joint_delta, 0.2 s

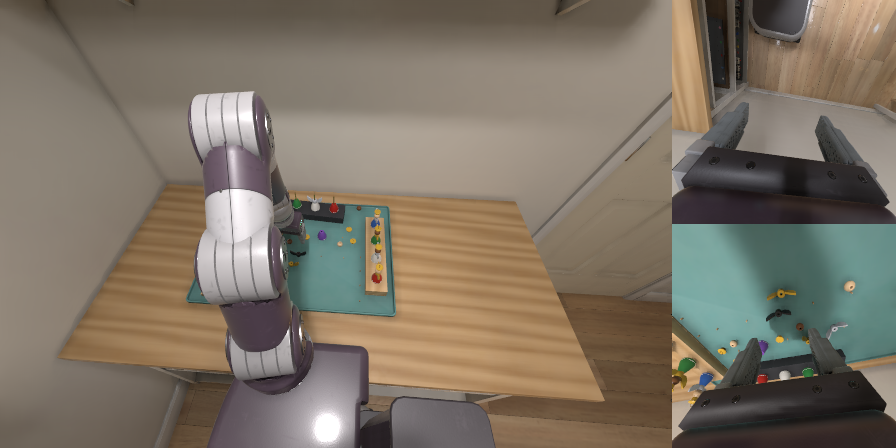R joints 79 18 25 118 -23 9 39, 114 -535 927, -2 -21 -98, 100 -9 0, 67. L joints -16 6 21 99 0 54 16, 404 88 1074, 0 0 -100, 0 100 0, 94. Torso joints 723. Base. Head -86 52. Camera -54 -76 1592, 4 -61 -79, -100 -7 0

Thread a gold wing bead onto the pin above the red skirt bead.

R483439642450389477628498 L499500500500500500500500 B500500500 E501500
